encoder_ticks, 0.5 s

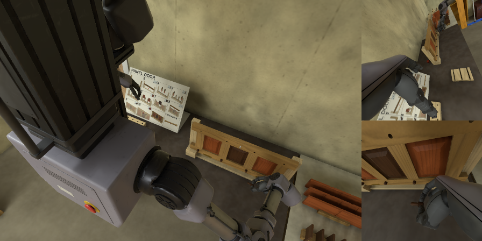R joints 1 42 79 77 -64 11, 429 -436 103, -18 68 -71, 92 -14 -37, 2, tips 15 33 108, 21 54 109, 5 44 63, -12 42 56, -28 40 51. L joints 21 41 107 -107 96 143, 440 260 373, 0 1 -100, -50 87 1, 96, tips 15 12 123, 26 -105 124, 5 -106 125, -16 -106 122, -40 -102 103. Torso joints 730. Base. Camera -195 -339 1141, 60 29 -74, 45 -89 2
2062,2524,2943,2921,1323,2174,2,15,33,108,21,54,109,5,44,63,-12,42,56,-28,40,51,2293,2514,3267,831,3142,3671,96,15,12,123,26,-105,124,5,-106,125,-16,-106,122,-40,-102,103,730,0,0,2048

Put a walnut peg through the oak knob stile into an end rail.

2081,2569,2935,2939,1259,2511,0,17,39,106,21,48,107,5,45,64,-12,43,55,-28,41,50,2293,2514,3267,831,3142,3671,96,15,12,123,26,-105,124,5,-106,125,-16,-106,122,-40,-102,103,730,0,0,2048
